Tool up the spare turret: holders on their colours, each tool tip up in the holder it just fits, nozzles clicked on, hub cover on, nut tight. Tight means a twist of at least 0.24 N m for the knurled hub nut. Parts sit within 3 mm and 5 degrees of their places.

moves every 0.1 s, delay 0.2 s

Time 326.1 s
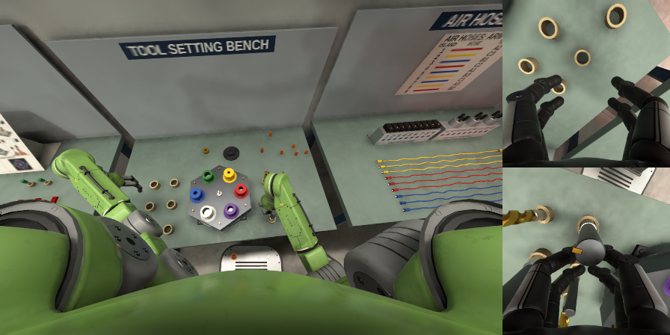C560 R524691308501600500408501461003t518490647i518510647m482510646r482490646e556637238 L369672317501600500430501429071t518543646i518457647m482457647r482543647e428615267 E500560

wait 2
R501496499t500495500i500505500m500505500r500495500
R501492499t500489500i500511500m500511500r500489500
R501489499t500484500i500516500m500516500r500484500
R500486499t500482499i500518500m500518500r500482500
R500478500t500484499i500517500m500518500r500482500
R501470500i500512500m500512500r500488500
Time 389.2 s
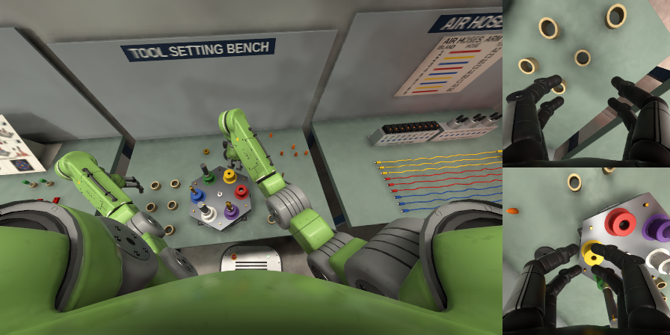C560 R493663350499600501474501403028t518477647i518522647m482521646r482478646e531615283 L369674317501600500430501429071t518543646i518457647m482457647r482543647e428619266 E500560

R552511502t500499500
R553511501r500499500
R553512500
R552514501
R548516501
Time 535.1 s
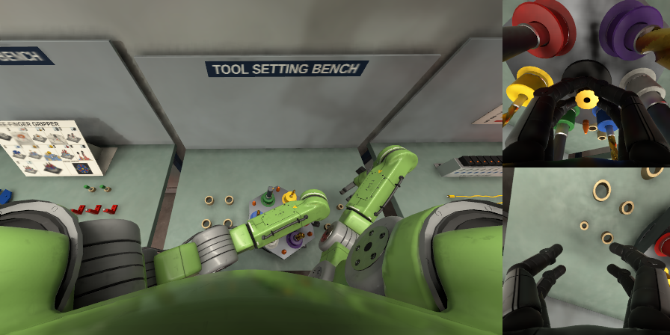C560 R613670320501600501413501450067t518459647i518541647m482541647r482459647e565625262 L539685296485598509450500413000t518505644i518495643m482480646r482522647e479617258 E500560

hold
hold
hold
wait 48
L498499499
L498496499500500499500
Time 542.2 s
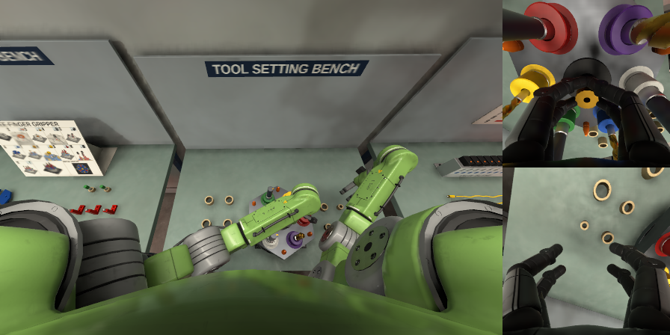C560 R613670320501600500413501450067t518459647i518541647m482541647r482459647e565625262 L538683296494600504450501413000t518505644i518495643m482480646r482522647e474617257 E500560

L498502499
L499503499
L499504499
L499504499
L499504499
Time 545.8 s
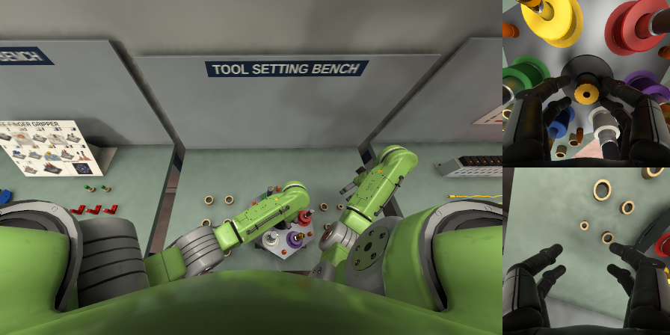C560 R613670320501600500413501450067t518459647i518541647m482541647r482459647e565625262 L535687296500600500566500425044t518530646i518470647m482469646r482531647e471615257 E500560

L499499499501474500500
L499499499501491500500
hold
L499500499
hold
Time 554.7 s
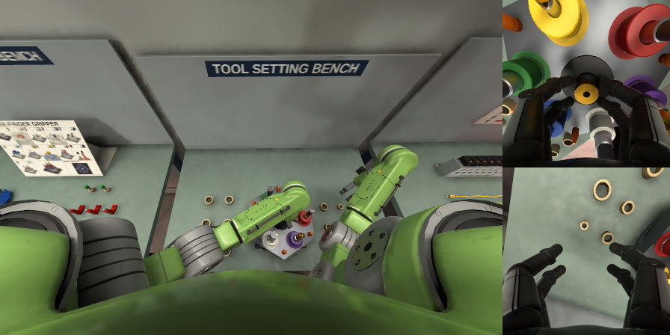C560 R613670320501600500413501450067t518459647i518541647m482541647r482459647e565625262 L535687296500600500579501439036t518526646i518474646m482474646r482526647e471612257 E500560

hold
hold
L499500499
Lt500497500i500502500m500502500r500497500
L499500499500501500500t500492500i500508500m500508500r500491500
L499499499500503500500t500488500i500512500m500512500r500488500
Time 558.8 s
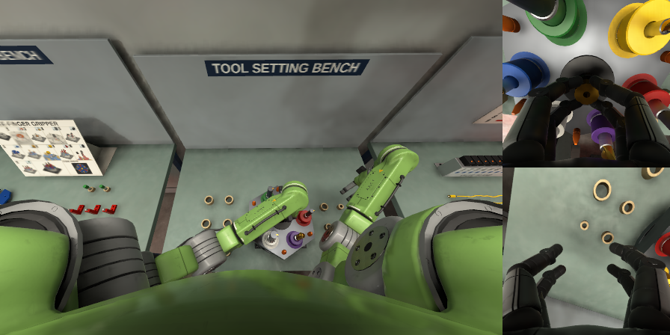C560 R613669320501600500413501450067t518459647i518541647m482541647r482459647e564624261 L535687295499600500600501509008t520511644i518488644m482488645r482513645e470629256 E500560

hold
L499499499500500500500
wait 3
L499498499t499484492i500526486m500526486r500472485
L499497500501498499500t499493496i500514493m500514493r500484492
L499497500501497499500t499507501i500496500m500496500r500503499
L499497500500496499500t499514502i500487502m500486502r500513501
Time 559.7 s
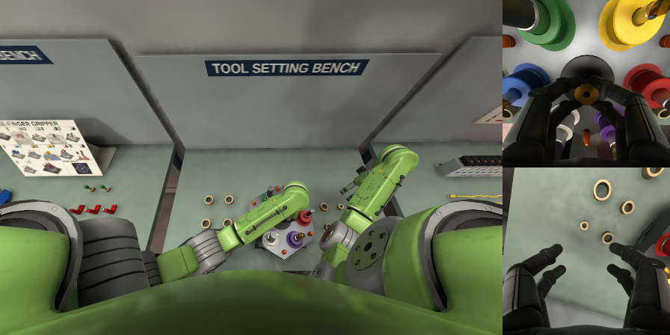C560 R613669320501600500413501450067t518459647i518541647m482541647r482459647e565624262 L535687295499600500600501500008t520512644i518488645m482488645r482513645e470630256 E500560

L500498500500492500500t499515502i500485502m500485502r500514501
L499499499500486500500i500486502m500486502r500513502
L499500499500471500500t499503501i500494501m500494501r500505501
L498500499500456500500i500499500m500499500r500500501
L499499499500449500500i500502500m500502500r500498500
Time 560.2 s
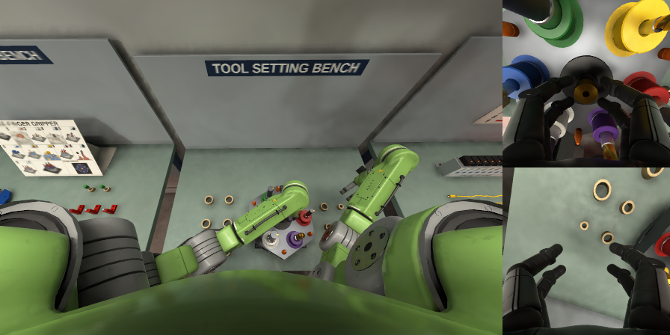C560 R613669320501600500413501450067t518459647i518541647m482541647r482459647e565624262 L536686295500600500596500526039t519528646i518472647m482472647r482528647e470629257 E500560

L499499499500448500500t500499500
L499500498500449500500
L499500499500449500500
L499500499500448500500
L499500499500448500500
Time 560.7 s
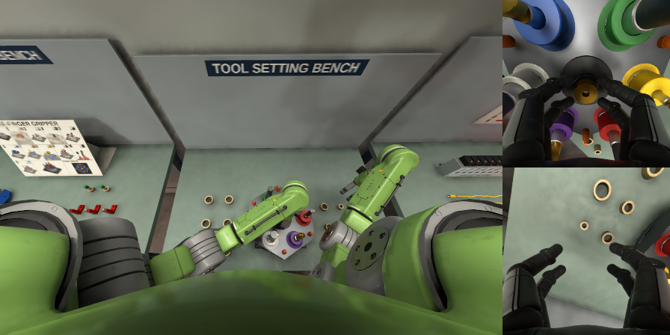C560 R613669320501600500413501450067t518459647i518541647m482541647r482459647e565624262 L537687295500600499533501595036t518526647i518474647m482474647r482526647e470625256 E500560

L499499499500449500500
L499499499500449500500
L499499499500448500500
L499499499500448500500
L499500499500449500500
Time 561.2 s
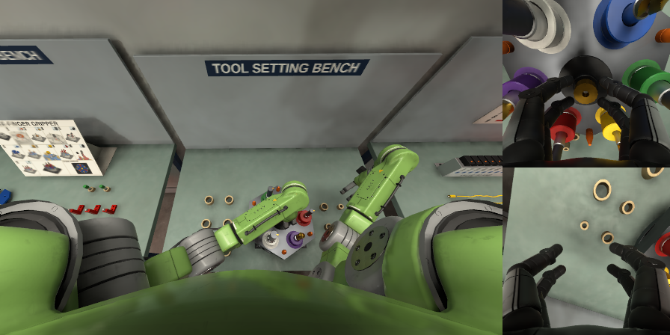C560 R613669320501600500413501450067t518459647i518541647m482541647r482459647e565624262 L538687296500600499448501585036t518526647i518474647m482474647r482526647e470623256 E500560

L499500499500449500500
L499499499500448500500
L500499499500448500500
L499500499500449500500
L499500499500449500500e500497500
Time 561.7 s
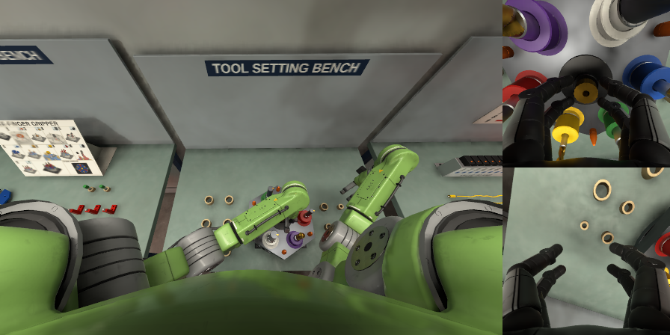C560 R613669320501600500413501450067t518459647i518541647m482541647r482459647e565624262 L537687297500600500400500504036t518526647i518474647m482474647r482526647e470619256 E500560

L499499499500448500500
L499498500500448500500
L499499499501448500500
L499499499501448500500
L499499499500449500500
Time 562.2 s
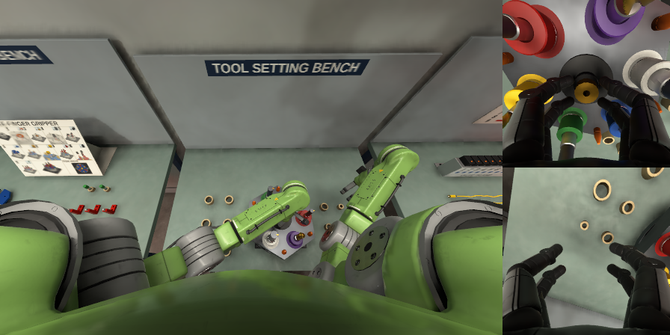C560 R613669320501600500413501450067t518459647i518541647m482541647r482459647e565624262 L536686298500600500441500419036t518526647i518474647m482474647r482526647e471616257 E500560

L499500499500449499500
L499500499500449500500e499497500
L498500499500448500500e499502500
L499499499501448500500
L499499499500449500500
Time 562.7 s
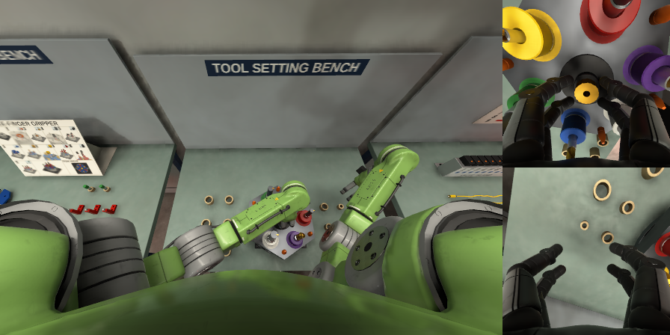C560 R613669320501600500413501450067t518459647i518541647m482541647r482459647e565624262 L535686297500600500534500406036t518526647i518474647m482474647r482526647e471612257 E500560

L500499499500448500500
L499499499500452500500
L499499499501470500500
hold
L499500499500499500500
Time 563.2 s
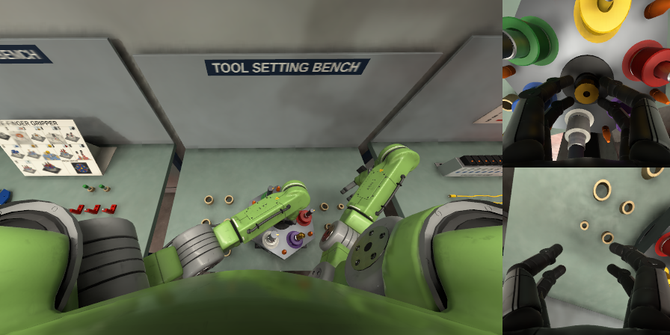C560 R613669320501600500413501450067t518459647i518541647m482541647r482459647e565624262 L535686295500600500596501472036t518526647i518474647m482474647r482526647e471609257 E500560

hold
Lt500497500i500503500m500503500r500497500
L499500499500502500500t500491500i500509500m500509500r500491500
L499500499500504500500t500488500i500512500m500513500r500488500
L499499499500507500500t500488500i500512500m500513500r500488500
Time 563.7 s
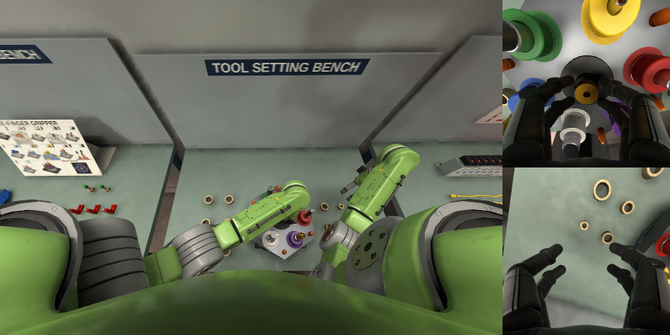C560 R613669320501600500413501450067t518459647i518541647m482541647r482459647e565624262 L535686295499600500596501473033t518525647i518475647m482475647r482525647e471609257 E500560

L499499499500513500500t500496498i500505498m500506498r500494498
L499499499500529500500t500489494i500516492m500516492r500482492
L499499499500544500500t500481489i500528484m500528484r500470483
L499499499500550499500t500479490i500528485m500528485r500469483
L499498499500552499500t499479490i500529484m500528484r500469482
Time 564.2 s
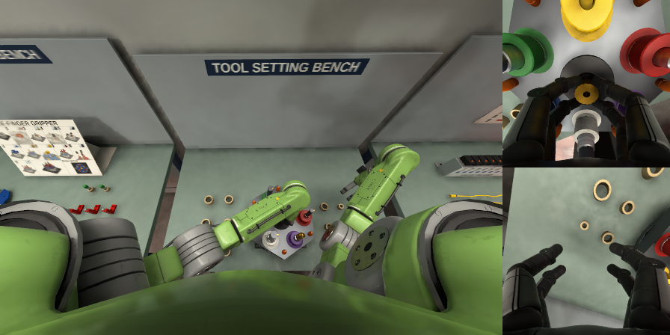C560 R613669320501600500413501450067t518459647i518541647m482541647r482459647e565624262 L535686296499600500581501442012t519514645i518486645m482487645r482515646e471610257 E500560

L499497499500552499500
L499497499500552500500i500530483r500470483
L499497499500552500500t498481490
L499497499500552500500
L499497499500552500500
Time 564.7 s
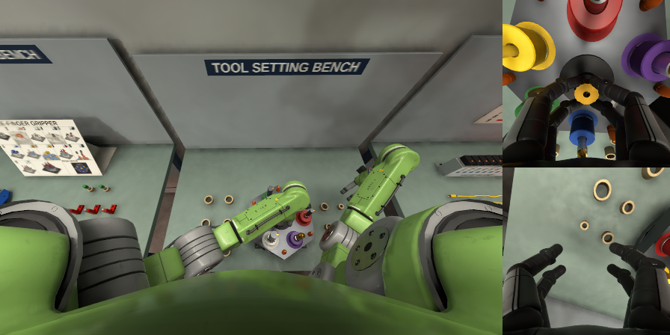C560 R613669320501600500413501450067t518459647i518541647m482541647r482459647e564624261 L535686297500600500487500401008t520511645i518487645m482488645r482513645e470614256 E500560

L499497499500551500500
L499497499500552500500
L499497499500552500500
L498497499500552500500
L498497499500552500500
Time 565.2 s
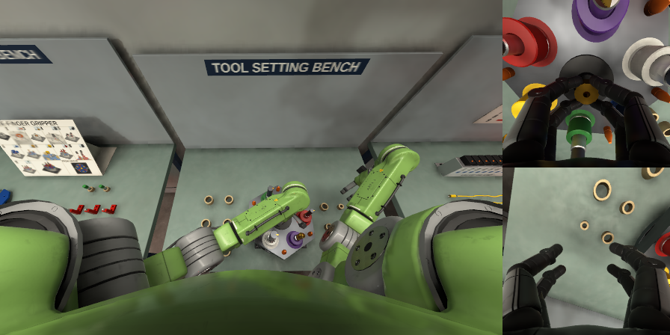C560 R613669320501600500413501450067t518459647i518541647m482541647r482459647e564624261 L536687298500600500411501455008t520511645i518487645m482488645r482513645e470617256 E500560

L498497499500552500500
L499497499500552500500
L499497499500552501500
L499497499500552501500
L499497499500551500500
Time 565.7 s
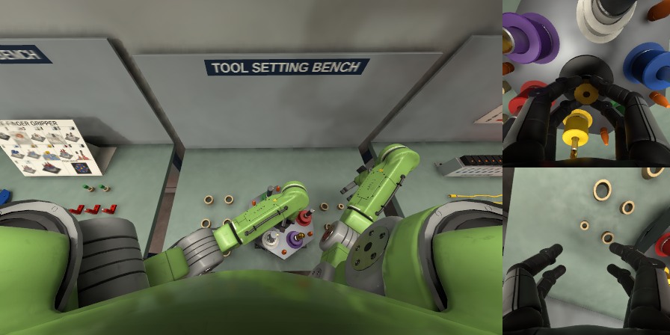C560 R613669320501600500413501450067t518459647i518541647m482541647r482459647e564624261 L537687297501600500409501541008t520511645i518487645m482488645r482513645e469620256 E500560

L499497499500552500500i501530483m501528484r501471483
L499497499500552500500i501530483m501528484r501471483
L499497499500552500500i501530483m501528484r501471483
L499496500500552500500i501530483m501528484r501470483
L499496500501551500500i502530483m502528484r502471483
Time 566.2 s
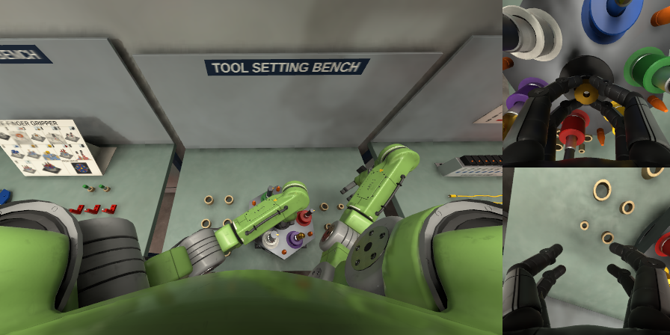C560 R613669320501600500413501450067t518459647i518541647m482541647r482459647e564624261 L538687295500600499494501600008t520511645i518487645m482488645r482513645e470623256 E500560

L499496500501551500500i502531483m502528484r502471483
L499496500500552500500i502531483m502528484r502471483
L499496500500552500500i502531483m502528484r502471483
L499496500501552499500i502530483m502528484r502471483
L499496500501552499500i502530483m502528484r502471483
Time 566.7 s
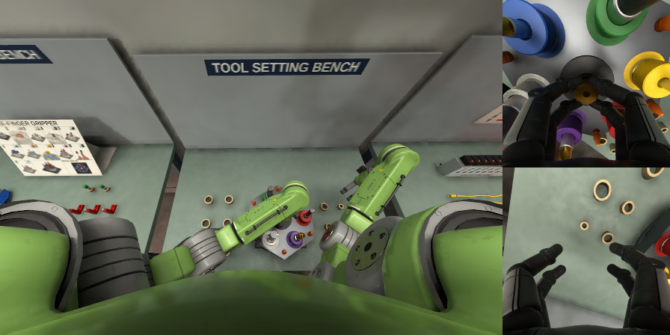C560 R613669320501600500413501450067t518459647i518541647m482541647r482459647e564624262 L536687294499600499579501561008t520511645i518487645m482488645r482513645e470626257 E500560

L499496500500548500500i502531483m502528484r502471483
L499496500500530500500i502531483m502528484r502471483
Li502530483m502528484r502470483
Lt497482490i502530483m502527484r502470483e500514500
L499496500500500499500i502530482m502527484r502470482
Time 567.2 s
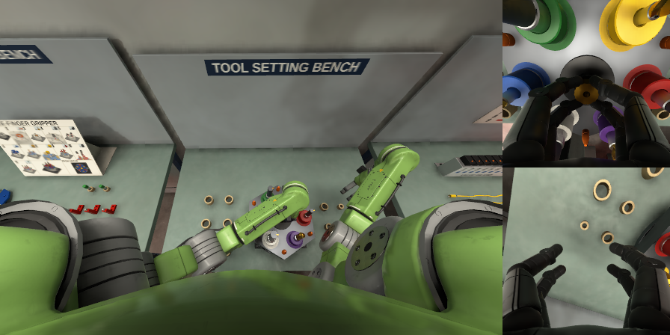C560 R613669320501600500413501450067t518459647i518541647m482541647r482459647e564624262 L535687295499600500600501499008t520511645i518487645m482488645r482513645e470628256 E500560

Li502530482m502527484r502470482
Li502530482m502527484r502470482
L499499499500500500500i502530483m503527484r502470483
Li503530483m503527484r503470483
Li503530483m503528484r503470482
Li503530483m503527484r503470482
Li503530483m503527484r503470482
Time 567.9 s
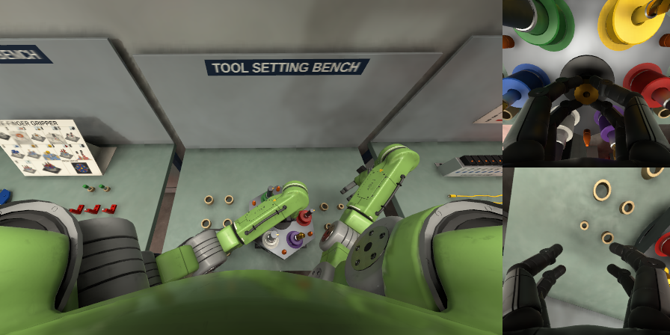C560 R613669320501600500413501450067t518459647i518541647m482541647r482459647e565624262 L535687295499600500600501498008t519511645i518487645m482488645r482513645e470629257 E500560

Li503530483m503527484r503470482
Li503530483m503527484r503470482
Li503530483m503527484r503470482
Lt498482491i503529485m503526486r503472484
Lt499491496i502515494m502513494r502485494
L499497500501498500500t500501500i500501500m500500501r500499500
L499497500501497499500i500499500m500499500r500501500
L499497500500497499500t500501500i500498500m500499500r500501500
L500497500500494500500t500501499i500498499m500498499r500501499
L500498500500490500500t499503499i500497499m500497499r500502499
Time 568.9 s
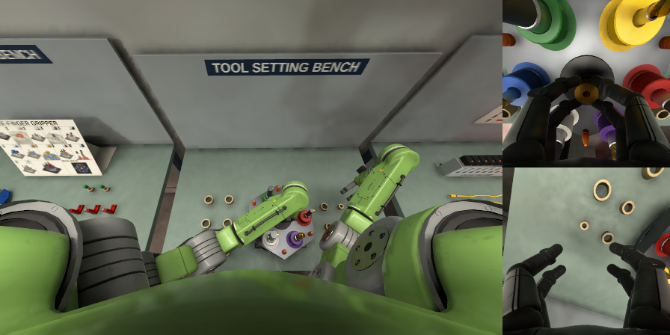C560 R613669320501600500413501450067t518459647i518541647m482541647r482459647e565624262 L535686295500600500600500501012t520514645i518485646m482487646r482515646e470629257 E500560

L499499500500477500500t499511500i500490500m500489500r500510500
L499500499500460500500t499511501i500489500m500488500r500512500
L499499499500451500500i500492502m500490501r500510501
L499499499500449500500t499503501i500497501m500496501r500504501
L499500499500448500500i500500501m500500501
